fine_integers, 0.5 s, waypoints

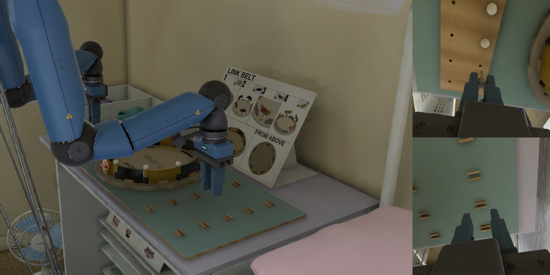R 437 -286 112, 0 0 -100, 0 -100 0, 30. L 420 377 100, 0 0 -100, 0 -100 0, 13. Base. Camera -214 -1191 648, 54 77 -34, 82 -57 2
43672,-28562,11200,-31406,44,18,2984,41961,37661,9966,-31384,-5,17,1319,0,0,0

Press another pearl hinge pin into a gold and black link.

43669,-28578,11198,-31404,43,17,2984,41104,29652,12371,-31406,1,24,19,1,6,1
